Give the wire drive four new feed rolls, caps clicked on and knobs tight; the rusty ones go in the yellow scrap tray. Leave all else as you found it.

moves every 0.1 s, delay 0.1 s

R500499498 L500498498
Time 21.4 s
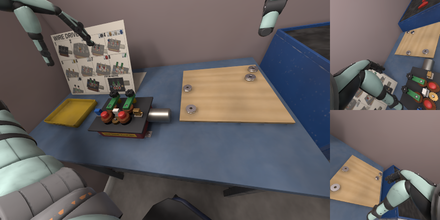C550 R533519297500600500554500584080t513490603i518589604m503589605e572488224 L442522318500600500445500416081t513510603i518411604m503410605e383534289

R500494497 L500494497
R499485496501500500500e494486494 L499486496501500500500e498488497
R499477495e491475490 L498477495e495478493
R498472495e491472491 L498472494501500499500e496473493
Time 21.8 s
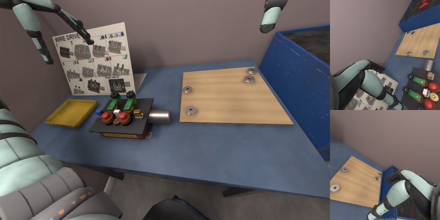C549 R533518298500600500555500584080t513490603i518589604m503589605e572489224 L443521319500600501445501416081t513510603i518411604m503410605e384535290

R499476497e492476496 L499475496e497475495
R502481501e494478498 L501479501e497475495
R504487503e496480499 L503486503499500501500e495477494
R504496503e499488501 L504494502e496487496
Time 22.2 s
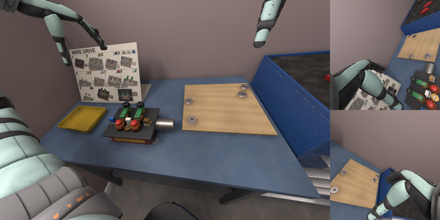C546 R539522305500600500555500583080t513490603i518589604m503589605e573490227 L449525326501600501445501417081t513510603i518411604m503410605e388537296

L502499500
R501500499500500500500
hold
R500497498500500500500
